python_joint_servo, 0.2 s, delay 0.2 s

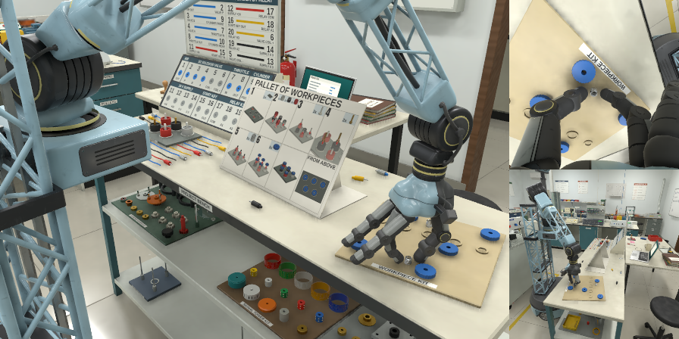R joints 74 57 29 95 -38 43 -163, 469 -557 34, -4 5 -100, -74 67 6, 22, tips 0 -24 176, 30 123 159, 0 21 178, -30 122 159. Torso joints 582. Base. Camera -310 -841 566, 68 62 -41, 67 -74 -1
arm.servo_j([1.291, 0.987, 0.511, 1.655, -0.662, 0.749, -2.852])
arm.gripper.move(0.022)
arm.move_thumb(0.000, -0.024, 0.176)
arm.move_index(0.030, 0.123, 0.159)
arm.move_middle(0.000, 0.021, 0.178)
arm.move_ring(-0.030, 0.122, 0.159)
torso.move(0.582)
base.move(0.000, 0.000, 0.000)

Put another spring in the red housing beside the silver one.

arm.servo_j([1.290, 0.988, 0.510, 1.654, -0.662, 0.748, -2.851])
arm.gripper.move(0.010)
arm.move_thumb(0.000, -0.017, 0.176)
arm.move_index(0.030, 0.125, 0.156)
arm.move_middle(0.000, 0.015, 0.178)
arm.move_ring(-0.030, 0.124, 0.157)
